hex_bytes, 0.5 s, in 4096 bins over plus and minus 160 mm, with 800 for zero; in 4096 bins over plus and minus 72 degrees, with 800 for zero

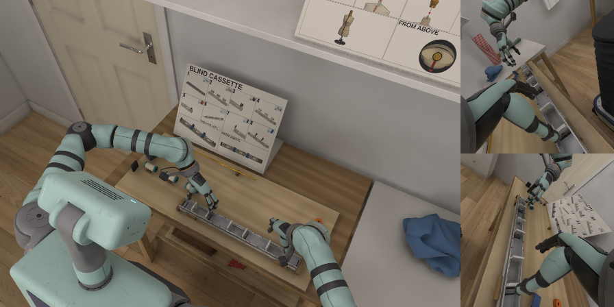R 144 1003 468, 0 100 0, -47 0 88, 74, tips 13 -4 104, 17 81 107, 3 83 105. L -96 1024 610, -9 98 -16, -87 0 49, 75, tips 13 5 105, 18 -83 106, 4 -83 105. Base. Camera 1128, 0 78 62, 100 0 0

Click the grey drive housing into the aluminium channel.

8038057FF80080080015680080080080080080080080080081080879A80080080010C8008008008008008008008008008047F7800
